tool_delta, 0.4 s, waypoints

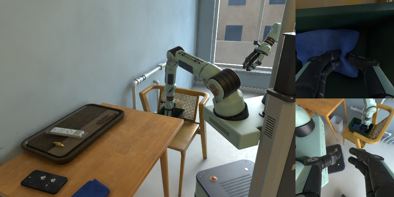R 644 412 1369, -59 80 -12, -5 11 99, 23, tips 0 -23 176, 15 22 178, -15 21 178. L 151 881 1555, 0 100 0, 46 -1 89, 7, tips 0 11 177, 15 -18 178, -15 -18 178. Camera 1384, -1 41 91, 100 4 0

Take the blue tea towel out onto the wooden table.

R500500500500500500499t500500500i500501500m500500500 L499460344500500500493t500490496i500508497m500509497
